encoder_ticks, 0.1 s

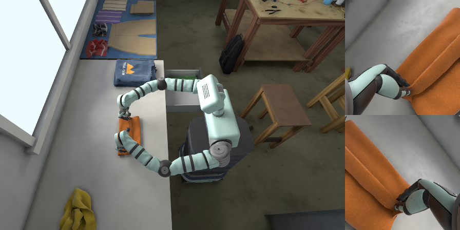R joints 94 38 -60 58 106 -104 69, 666 -131 838, -44 -3 -90, 90 5 -44, 0, tips 13 31 105, 18 43 106, 3 42 105. L joints 89 30 -44 59 98 -118 82, 657 102 838, -44 -2 -90, -89 -4 44, 0, tips 12 -31 105, 18 -43 106, 2 -41 104. Torso joints 132. Base. Camera 454 526 1932, -9 -53 -85, -100 7 6
3123,2477,1360,2713,3257,862,2828,0,13,31,105,18,43,106,3,42,105,3059,2392,1542,2723,3159,710,2976,0,12,-31,105,18,-43,106,2,-41,104,132,0,0,2048

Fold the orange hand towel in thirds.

3123,2477,1360,2713,3258,861,2829,14,13,24,104,17,56,106,3,56,105,3059,2392,1542,2723,3159,709,2976,13,13,-24,104,18,-55,105,3,-56,105,132,0,0,2048
